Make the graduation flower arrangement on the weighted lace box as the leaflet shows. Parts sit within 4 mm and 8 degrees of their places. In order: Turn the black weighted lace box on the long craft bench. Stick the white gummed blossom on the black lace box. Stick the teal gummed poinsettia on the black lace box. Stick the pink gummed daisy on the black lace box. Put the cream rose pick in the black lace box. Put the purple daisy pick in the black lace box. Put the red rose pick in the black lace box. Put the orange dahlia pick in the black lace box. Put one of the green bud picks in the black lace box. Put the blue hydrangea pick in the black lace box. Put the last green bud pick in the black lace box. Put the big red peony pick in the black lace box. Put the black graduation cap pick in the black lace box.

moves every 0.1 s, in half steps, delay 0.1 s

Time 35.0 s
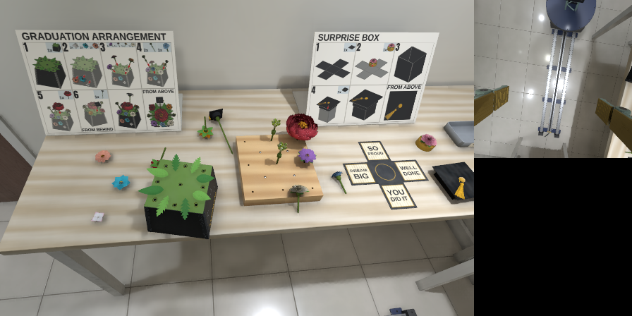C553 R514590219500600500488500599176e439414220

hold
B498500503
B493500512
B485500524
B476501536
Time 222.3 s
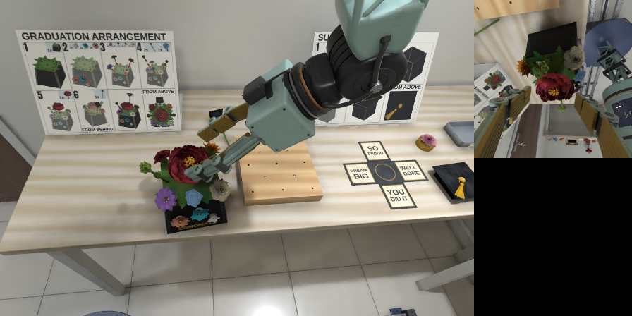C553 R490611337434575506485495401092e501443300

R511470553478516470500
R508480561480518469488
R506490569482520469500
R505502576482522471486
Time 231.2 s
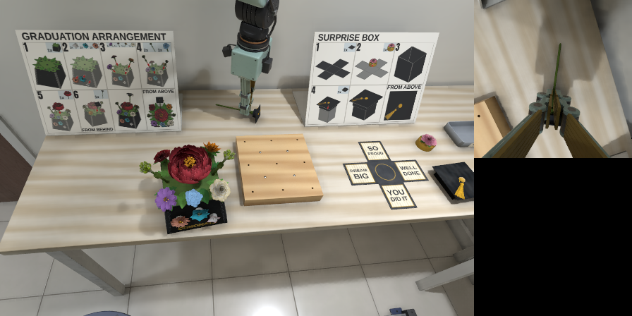C553 R518661424500600501539499592003e477486359

hold
hold
hold
R500500500500500500519
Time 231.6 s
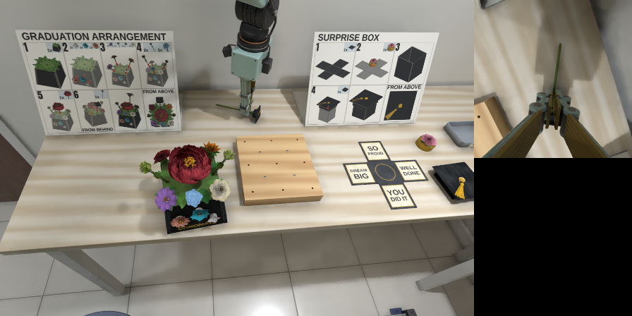C553 R518660424500600501540499592003e477486359

hold
hold
hold
hold
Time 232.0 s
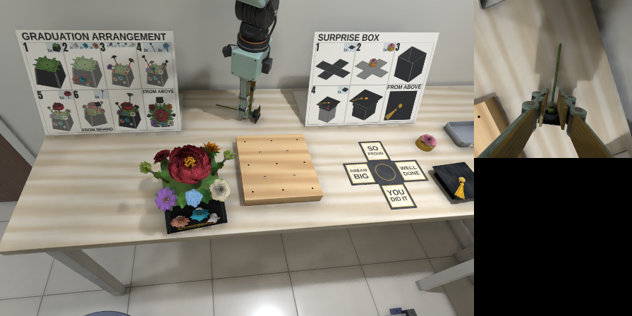C553 R518660424500600501540499592025e477486359

hold
R500488502
R500468502
R500446500500500502503
R504438498498502506500
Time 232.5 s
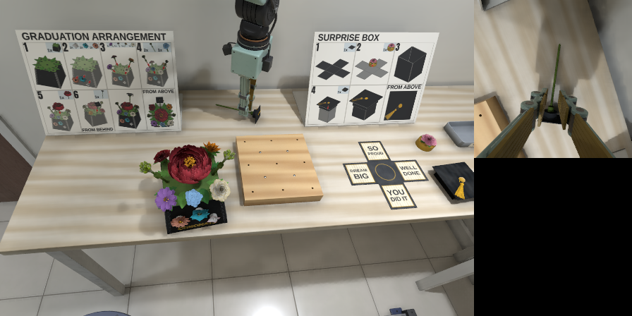C553 R518658424500600501540499592025e477484358

R514444493497504516513
R525460490496508526500
R535478484498510536514
R541490483501510540500
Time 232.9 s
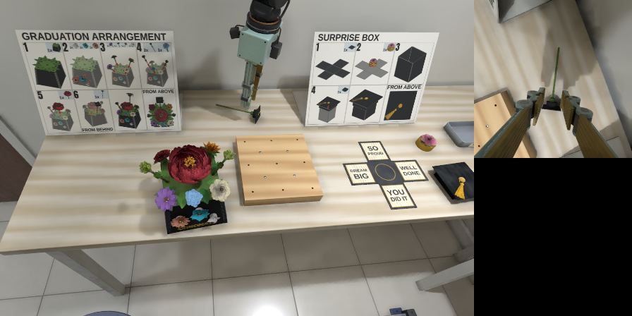C553 R520646423492600500542503591038e480479353

R545496481505508540510
R545500481509508541500
R545508481513508541508
R547514479515506539500
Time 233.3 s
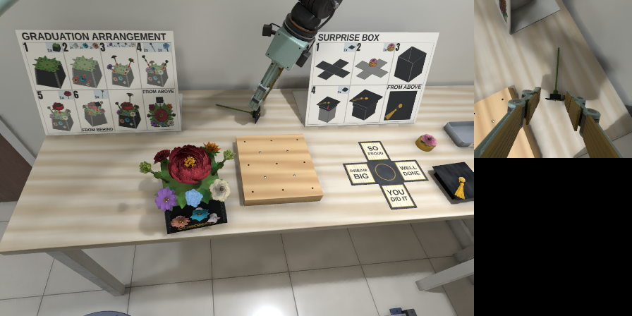C553 R529644420467594503546513588056e497490347

R545516481517506539507
R541518483520504537500
R535522484524504536503
R531522488526502536500
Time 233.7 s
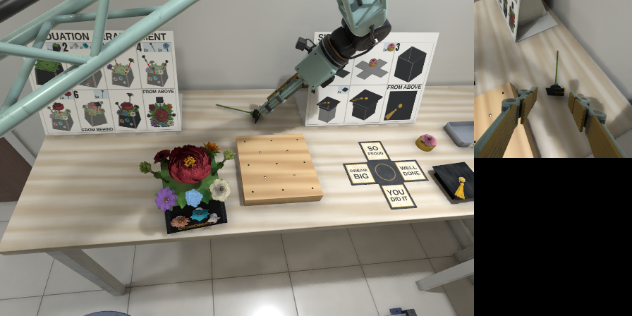C553 R538647416445583513545515588070e514508339

R523522491528502534500
R516522495528500534500
R506520496528500530500
R502520498528498528500
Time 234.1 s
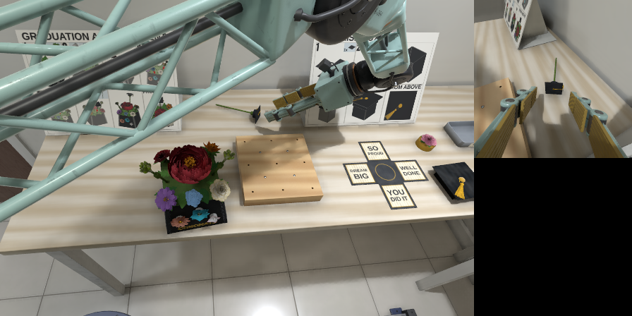C553 R542650414429566526542510590073e526529332

R496514500527498524500
R498512498521500517500
R498508498513502513500
R498504500506502506500
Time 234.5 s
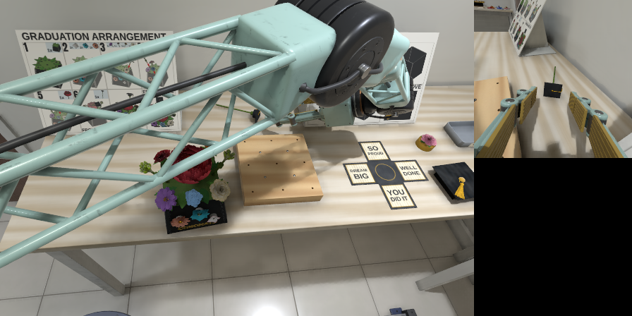C553 R543653414420550534539501592073e531546327

R498502502
hold
hold
hold
